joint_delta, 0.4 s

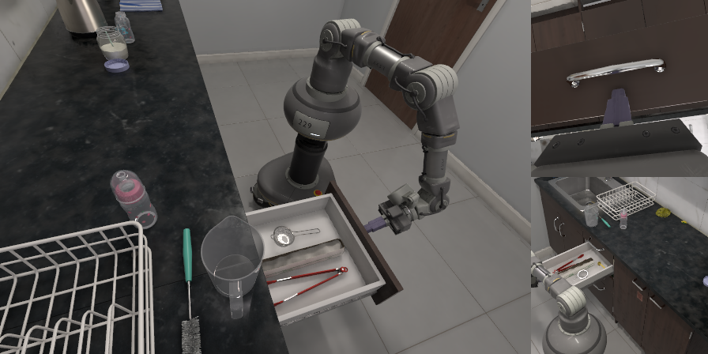R joints -53 82 7 72 -74 78 155, 465 322 81, 64 -64 -42, 71 71 0, 0. Torso joints 31. Camera 977 167 759, -61 -25 -76, -45 89 8

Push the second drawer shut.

R538495488520471472503502 T501
